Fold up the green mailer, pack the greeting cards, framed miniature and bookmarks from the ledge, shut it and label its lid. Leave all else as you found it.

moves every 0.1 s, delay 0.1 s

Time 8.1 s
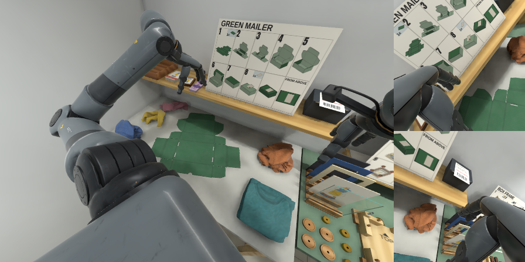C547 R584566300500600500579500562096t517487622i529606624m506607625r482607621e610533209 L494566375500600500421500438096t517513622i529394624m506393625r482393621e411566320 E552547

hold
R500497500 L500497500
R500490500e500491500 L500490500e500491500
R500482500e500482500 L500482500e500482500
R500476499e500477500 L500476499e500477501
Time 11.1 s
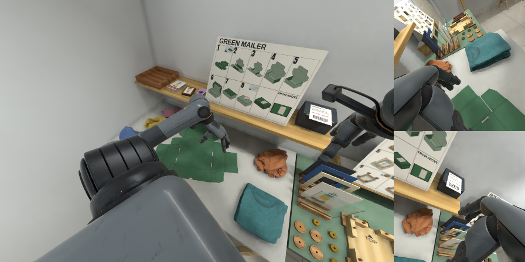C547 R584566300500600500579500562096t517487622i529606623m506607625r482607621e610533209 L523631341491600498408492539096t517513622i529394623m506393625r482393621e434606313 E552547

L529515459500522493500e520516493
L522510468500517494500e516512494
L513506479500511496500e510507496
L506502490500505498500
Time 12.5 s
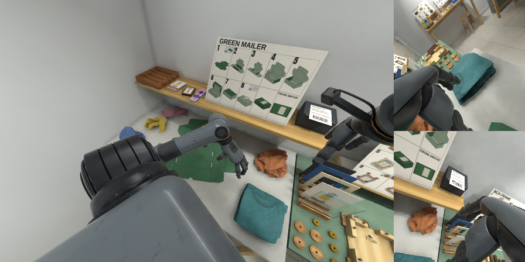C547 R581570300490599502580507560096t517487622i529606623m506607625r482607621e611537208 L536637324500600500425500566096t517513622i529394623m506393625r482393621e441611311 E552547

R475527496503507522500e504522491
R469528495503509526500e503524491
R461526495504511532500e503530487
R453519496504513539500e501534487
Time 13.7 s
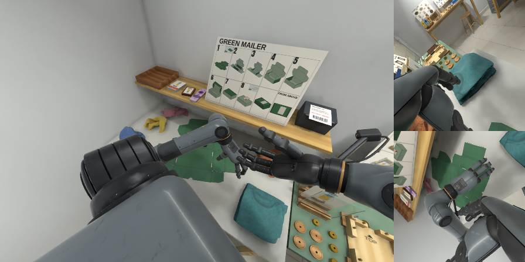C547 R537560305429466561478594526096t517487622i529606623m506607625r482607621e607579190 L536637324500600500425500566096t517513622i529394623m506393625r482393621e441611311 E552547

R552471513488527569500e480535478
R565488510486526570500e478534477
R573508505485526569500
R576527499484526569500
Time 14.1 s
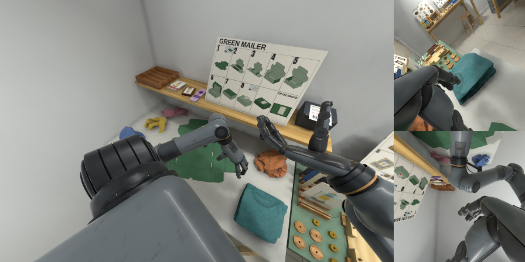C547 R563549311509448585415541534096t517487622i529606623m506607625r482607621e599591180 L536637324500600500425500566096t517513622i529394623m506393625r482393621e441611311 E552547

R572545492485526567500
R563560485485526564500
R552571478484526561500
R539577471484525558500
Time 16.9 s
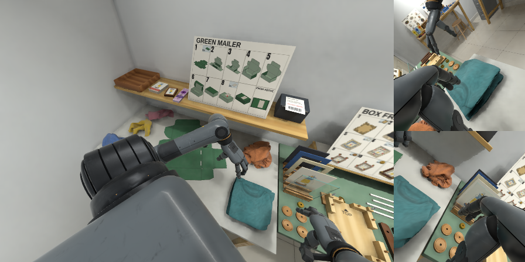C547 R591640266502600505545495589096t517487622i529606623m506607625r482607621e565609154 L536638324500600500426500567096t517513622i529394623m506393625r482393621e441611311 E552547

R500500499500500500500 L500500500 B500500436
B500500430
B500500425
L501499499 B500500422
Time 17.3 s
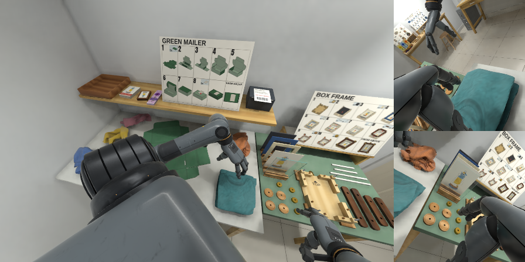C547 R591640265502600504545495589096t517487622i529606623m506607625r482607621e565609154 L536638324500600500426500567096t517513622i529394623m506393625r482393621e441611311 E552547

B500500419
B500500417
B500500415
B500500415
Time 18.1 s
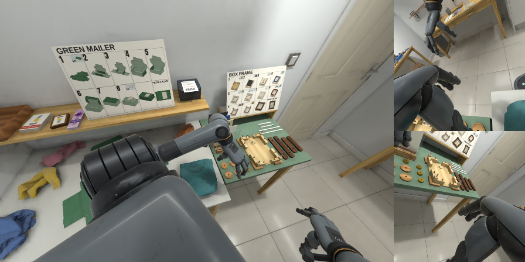C547 R591640265502600505545495589096t517487622i529606623m506607625r482607621e565609154 L536637324500600500426500567096t517513622i529394623m506393625r482393621e442611311 E552547

B500500428
B500500433
B500500439
L499500501 B500500445
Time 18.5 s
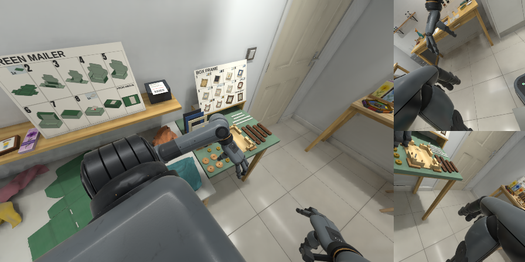C547 R591640265502600505545495589096t517487622i529606623m506607625r482607621e565609154 L536637324500600500426500567096t517513622i529394623m506393625r482393621e441611311 E552547

B500500452
B500500459
B500500468
L499500500 B500500476
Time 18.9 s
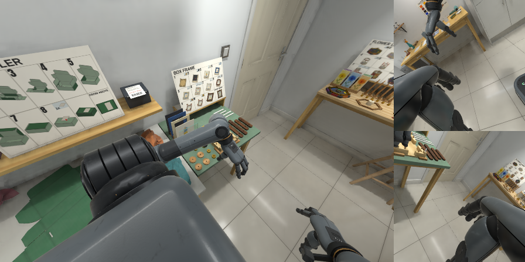C547 R591640265502600505545495589096t517487622i529606623m506607625r482607621e565609154 L536637324500600500426500567096t517513622i529394623m506393625r482393621e441611311 E552547

R499500501 B500500484
L499500500500499500500 B500500492
B496500498
B486500501
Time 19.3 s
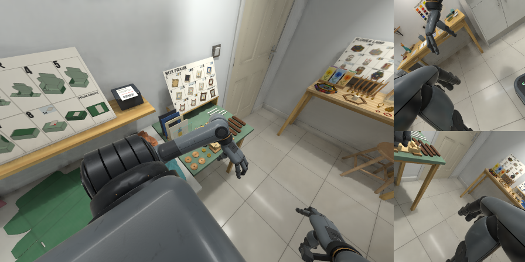C547 R591640266502600505545495589096t517487622i529606623m506607625r482607621e565609154 L536638324500600500425500566096t517513622i529394623m506393625r482393621e441611310 E552547

R499499500 B473500501
B461500500
B451500499
B443500499
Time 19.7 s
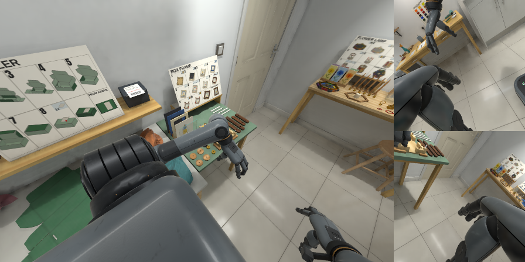C547 R591640266502600504545495589096t517487622i529606623m506607625r482607621e565609154 L536638324500600500425500566096t517513622i529394623m506393625r482393621e441611310 E552547

B438500500
B436500499
B436500499
B439500499
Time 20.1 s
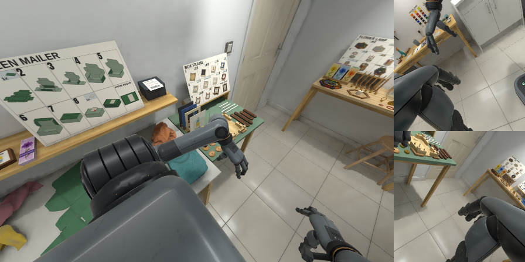C547 R591640266502600505545495589096t517487622i529606623m506607625r482607621e565609155 L536637324500600500425500566096t517513622i529394623m506393625r482393621e441611311 E552547

B443500499
B451500499
B462500500
L502501502 B474500500
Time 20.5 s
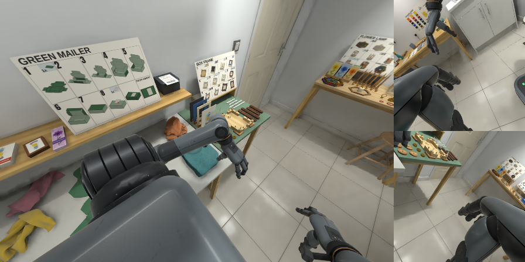C547 R591640266503600505545494589096t517487622i529606623m506607625r482607621e566609155 L537637324500600500425500566096t517513622i529394623m506393625r482393621e442611312 E552547

B486500500
B496500502
B501500507
B501500514
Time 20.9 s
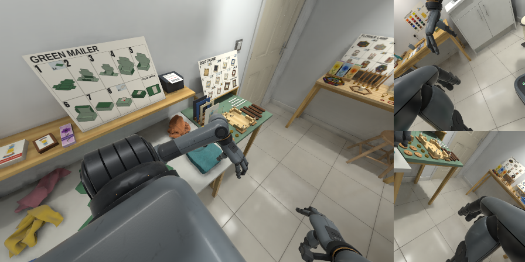C547 R591640266502600505545495589096t517487622i529606623m506607625r482607621e565609155 L536637324500600500425500566096t517513622i529394623m506393625r482393621e441611311 E552547

B500500522
B500500530
L498500500 B500500536
R500500501 L499500501 B500500542
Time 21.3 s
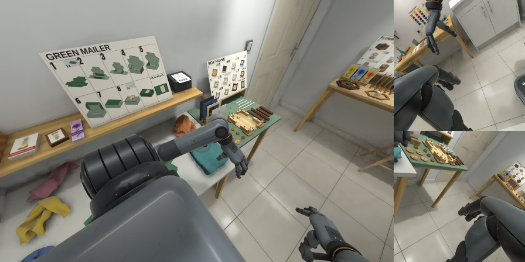C547 R591640266502600505545495589096t517487622i529606623m506607625r482607621e566609155 L536637324500600500425500566096t517513622i529394623m506393625r482393621e441611311 E552547

B500500547
B500500553
R499500500500499500500 L499500500 B500500558
B500500564
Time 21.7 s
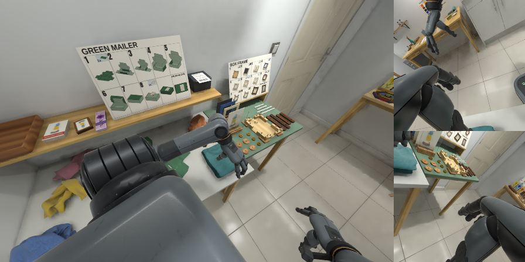C547 R591640266502600505545495589096t517487622i529606623m506607625r482607621e565609155 L536637324500600500425500566096t517513622i529394623m506393625r482393621e441611311 E552547

B500500568
B500500573
B500500576
B500500579
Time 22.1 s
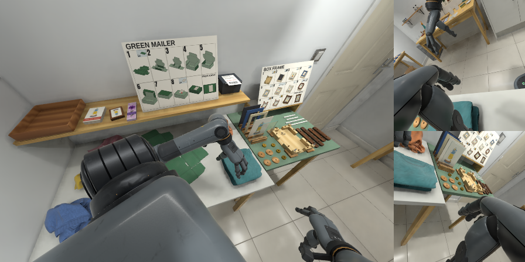C547 R591640266502600505544495589096t517487622i529606623m506607625r482607621e565609155 L536638324500600500425500566096t517513622i529394623m506393625r482393621e441611311 E552547

R499499500 B500500582
L499500500 B500500585
B500500586
B500500587
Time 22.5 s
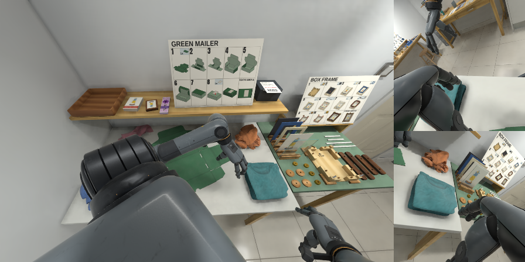C547 R591640266502600505544495589096t517487622i529606623m506607625r482607621e565609155 L536638324500600500425500566096t517513622i529394623m506393625r482393621e441611310 E552547

B500500586
R500500500 B500500586
B500500585
B500500583
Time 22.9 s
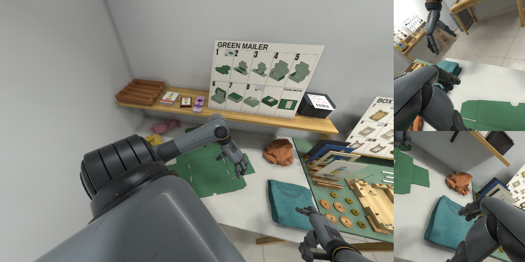C547 R591640266502600504544495589096t517487622i529606623m506607625r482607621e565609155 L536638324500600500425500566096t517513622i529394623m506393625r482393621e441611310 E552547

B500500581
B500500579
B500500576
B500500572
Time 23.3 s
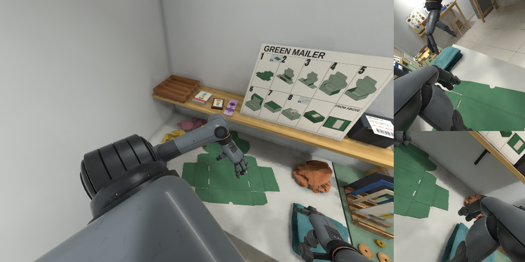C547 R591640266502600504544495589096t517487622i529606623m506607625r482607621e566609155 L536638324500600500425500566096t517513622i529394623m506393625r482393621e441611310 E552547

B500500567
B500500561
B500500557
L501500499 B500500551
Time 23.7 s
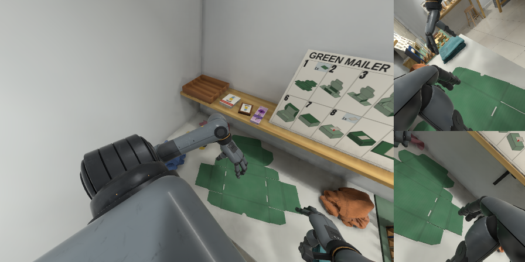C547 R591640266502600504544495589096t517487622i529606623m506607625r482607621e566609155 L536638324500600500425500566096t517513622i529394623m506393625r482393621e441611310 E552547

B500500546
R500500499 B500500539
B500500533
B500500526
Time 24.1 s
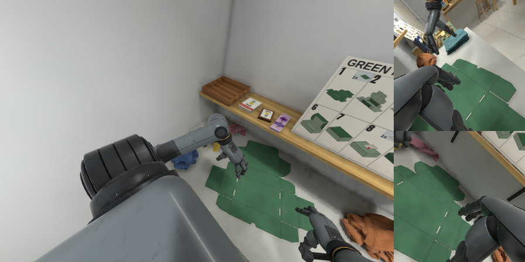C547 R591640266502600504544495589096t517487622i529606623m506607625r482607621e566609154 L536638324500600500425500566096t517513622i529394623m506393625r482393621e441611310 E552547

B500500519
R501500499 B500500512
R501500499500501500500 L501499499
hold
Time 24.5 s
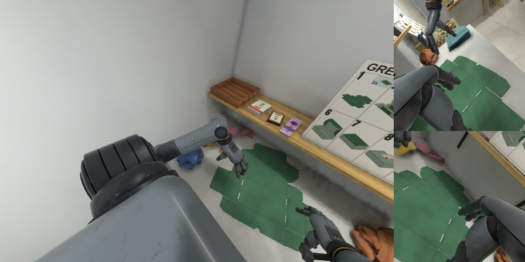C547 R591640266502600504545495589096t517487622i529606623m506607625r482607621e565609154 L536638324500600500425500566096t517513622i529394623m506393625r482393621e441611310 E552547

hold
hold
hold
E499500
E485502
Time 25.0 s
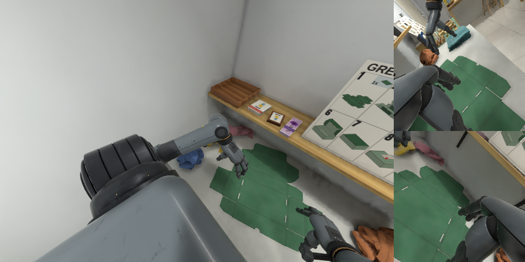C547 R591640266502600504545495589096t517487622i529606623m506607625r482607621e565609155 L536637324500600500425500566096t517513622i529394623m506393625r482393621e441611311 E552547

E457505
E423509
E391512
E371514
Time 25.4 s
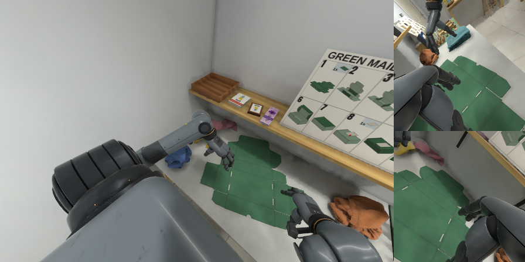C549 R579640289501600505520495598096t517487622i529606623m506607625r482607621e583608175 L510637331500600500410500545096t517513622i529394623m506393625r482393621e422610293 E537549

E366515
E378514
E403511
E439507
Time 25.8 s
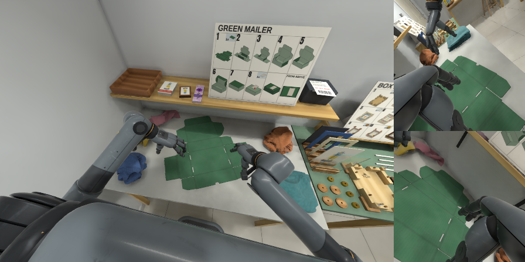C552 R538639322498600505468495595096t517487622i529606623m506607625r482607621e600607226 L458636324500600500400500493096t517513622i529394623m506393625r482393621e402609246 E506552

hold
hold
hold
hold
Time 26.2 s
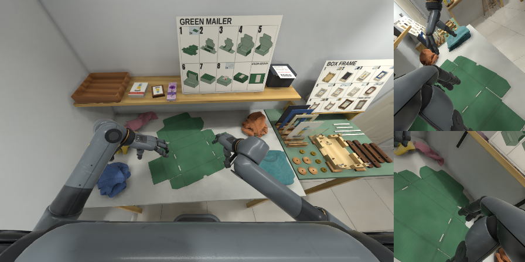C553 R529638326498600505458495591096t517487622i529606623m506607625r482607621e600607237 L449636319500600500402500482096t517513622i529394623m506393625r482393621e401609236 E500553

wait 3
Lt514492503i501494498m500497500
Lt545465499i502485493m500486497r499494498
Lt559435482i503471481m500473492r498484493
Lt541414462i503471478m500464483r497470483
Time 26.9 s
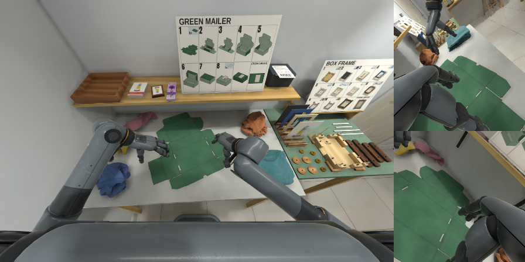C553 R529638326498600505458495591096t517487622i529606623m506607625r482607621e600607237 L449636319500600500402500482087t562482621i531380616m506378622r481386619e401609236 E500553

Lt502418454i503476478m500471481
Lt481447469i501489488m500487490
Lm500493492r499493493
Lt490493497i500497496m500496496r499494493
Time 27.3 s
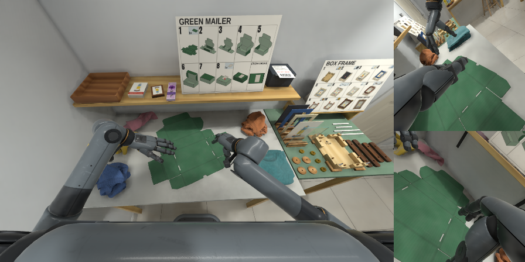C553 R528638326498600505458495591096t517487622i529606623m506607625r482607621e600607237 L449636319500600500402500482029t565401576i533360601m506350605r479361603e401609236 E500553

Lt493496498r499495494
Rm500495500r500499500
Rm500471497r502482501 Lt497498499
Ri500499500m500447478r504452490
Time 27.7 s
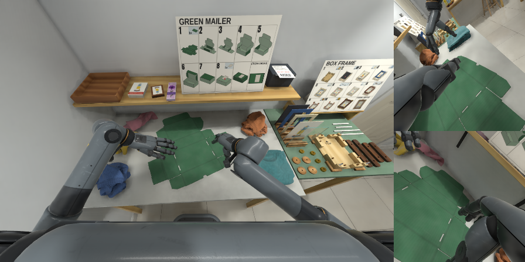C553 R528638326498600505458495591096t517487622i529606623m506597625r482602622e600607237 L449636319500600500402500482027t558397574i533360600m506347601r478356597e401609236 E500553

Rm500448461r505438462
Rm500469456r503457451
Rm500489472r501483463
Rr500498481
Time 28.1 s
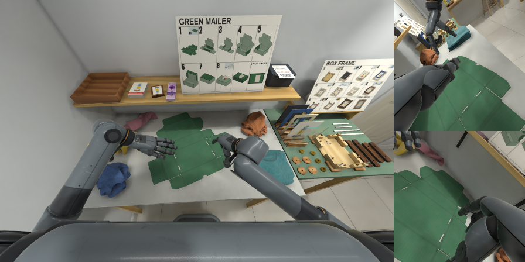C553 R529638326498600505458495591071t517487622i529605624m506545578r487541575e600607237 L449636319500600500402500482027t558397574i533360600m506347601r478356597e401609236 E500553

Rr500500492
R500501501t500502501i499494502m500500499r500500495 L500501501
R502511509500497500500t500505501i499492501 L505513511500499500500
R505522519500493500500t500506502i499491501 L510526523500497500500
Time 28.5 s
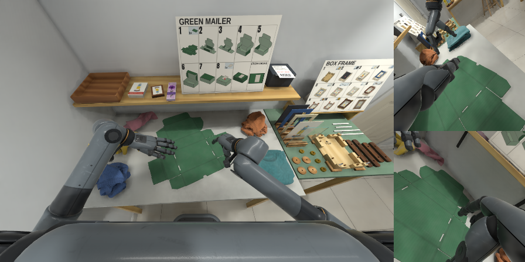C553 R529640328498600505456495590066t517489623i528600625m506544575r487540567e601607239 L450638321500600500402500482027t558397574i533360600m506347601r478356597e402610238 E500553

R507526526500492500500t500510501i499490499 L513533530500497500500
R507526527500492500500t500512499i500494500 L512535532500497500500
R505526526500492501500t500512496i499491493 L512535530501497500500
R504527525501492501500t500510491i500492491 L512536528501497500500
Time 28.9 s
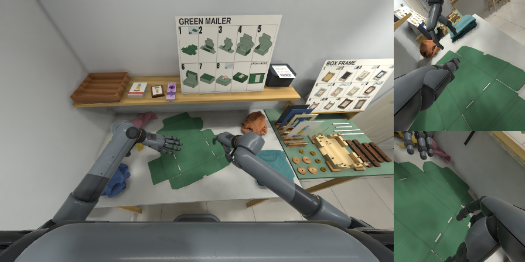C553 R531652338497600504446495584046t517503622i527588623m506544575r487540567e601605246 L455652333500600499403499477027t558397574i533360600m506347602r478356597e406612247 E500553

R504530524501492500500t500512485i499489485 L514537523501497500500
R504531522500492500500t500511488i499490490 L515537518
R503521514t500510493i499491495e505490520 L510525511
Rt500503500i500497499m500500499r500500499e515481518 L504510504
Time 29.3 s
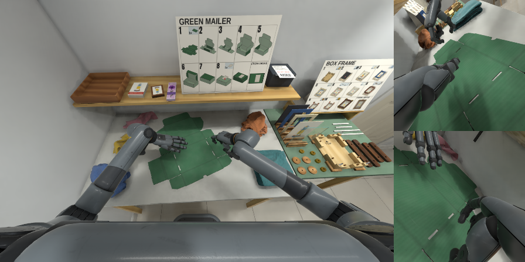C553 R533663347497600503437495578025t517517608i526574609m506544575r487540567e601603256 L460667341499600499403499474027t558397574i533360600m506347602r478356597e412614253 E500553

R501500499501500500500t500502499i500498499m500499500r500500501e518476517
Rt500505498i499495498m500500499r500500499e516476517
R500501500t500500499i500499500m500500501r500500501e512477517 L501500500
R500516503500499500500t500502500e502490514 L507515504
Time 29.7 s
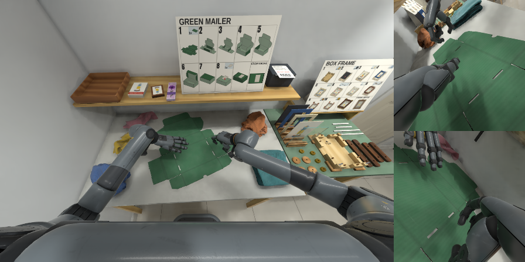C553 R533664348497600504437495578019t517521607i526570608m506544574r487540566e608593264 L461667342500600500403500474027t558397574i533360600m506347602r478356597e413614254 E500553

R501534506500498500500t500504499i499496499m500500499r500500499 L514533507
R500539504t500499500i500499500m500500499r500500499 L513537505
R500531501t500501500i500498500 L506530502
R499519489500503500500i500501501m500500501r500500501 L501517495501502500500
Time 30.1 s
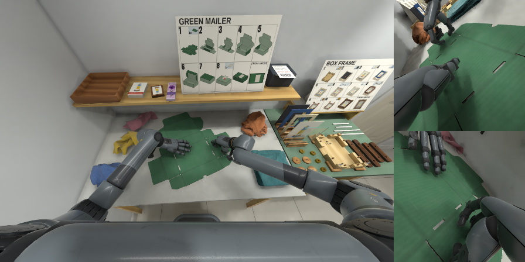C553 R533677349497600504436495576018t517522606i526569608m506544574r487540566e603597265 L465680343500600500403500474028t558397574i533359599m506346600r478356597e418616257 E500553

R499510474500506500500 L499508488500506500500e501502494
R498509465499508501500 L500506484499508501500
R500509463499509500500 L500505484499509502500i500499498m500504505
R500508462500509499500t502495504 L500504484499510503500i500499498
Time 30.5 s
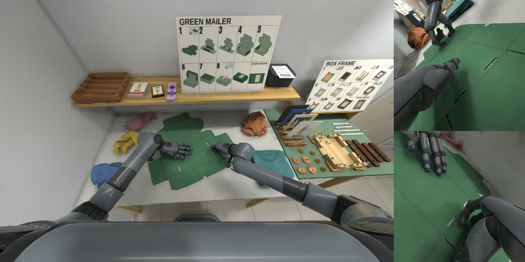C553 R532678339496600505444494583013t516527605i526569608m506544575r487540567e603602253 L465681339502600501401502483029t558397574i533358597m506344598r478356597e417616255 E500553

R499507461500509499500t502494504 L500504483499510503500i500499498m500505506
R498508461499509500500t502493504 L499504482499510503500i500499497
R499508461499509500500t502492505i500501501 L499505482499510503500i500499497m500506507
R499509461499509500500t503492505 L499505483499509503500i500499497m500506507
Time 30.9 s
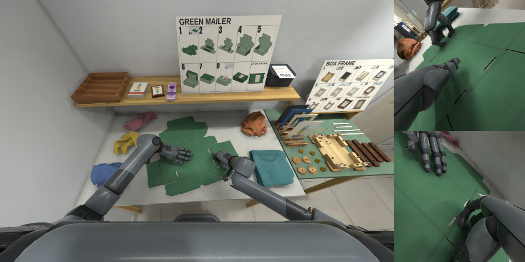C553 R532677324497600505455494589013t516527605i526569608m506544575r487540567e601606236 L465681333503600501400503496029t558397574i533358597m506344598r478356597e415616253 E500553

R499509461500509500500t503491505i500501501 L500504483498509503500i500499496m500507508
R499510461500509499500t503490505i500501501 L500504483498510503500
R499510461499509499500t503489505e484500457 L500504484499510504500m500508509
R499510460499509499500t503488505i500501501e483497458 L500505484499510504500i500500501
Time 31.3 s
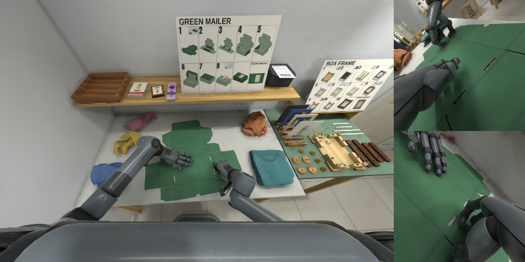C553 R530677309498600505466494594013t517527606i526570609m506544575r487540567e596607219 L466682327503600501400503508030t558397574i533357594m506345598r478356597e413615251 E500553

R498509460500509500500t502487505 L500505484499509503500i500499501m500509510
R494495467502505500500t501486505 L499505488499506503500i500501502m500510510
R488478475505500499500t500494502i500498499m500500499r500500499 L498504494500503504500i500501502m500511511
R478473479511497499500t499504498i500494497m500500497r500500497 L496505496500499504500
